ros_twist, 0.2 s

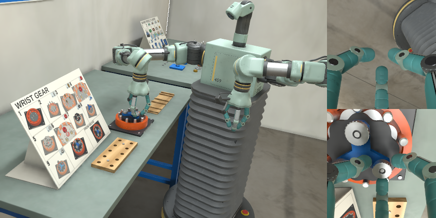R 458 -260 77, 0 0 -100, 27 96 0, 31, tips 0 -23 147, 21 11 147, -19 12 146. L 409 166 141, 0 0 -100, -16 -99 0, 21, tips 0 18 146, 16 -9 147, -16 -9 147. Base. Camera 1569 496 676, -80 -45 -39, -52 84 11

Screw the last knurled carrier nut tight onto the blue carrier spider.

right_twist: {linear: {x: 0.000, y: 0.000, z: 0.000}, angular: {x: 0.01, y: 0.01, z: 2.20}}
right_gripper: {position: 0.031}
right_thumb: {thumb_x: 0.000, thumb_y: 0.000, thumb_z: 0.000}
right_index: {index_x: -0.002, index_y: 0.005, index_z: -0.005}
right_middle: {middle_x: 0.000, middle_y: 0.000, middle_z: 0.000}
left_twist: {linear: {x: 0.000, y: 0.000, z: 0.000}, angular: {x: 0.00, y: 0.00, z: 0.00}}
left_gripper: {position: 0.021}
left_thumb: {thumb_x: 0.000, thumb_y: 0.000, thumb_z: 0.000}
left_index: {index_x: 0.000, index_y: 0.000, index_z: 0.000}
left_middle: {middle_x: 0.000, middle_y: 0.000, middle_z: 0.000}
cmd_vel: {linear: {x: 0.000, y: 0.000}, angular: {z: 0.00}}
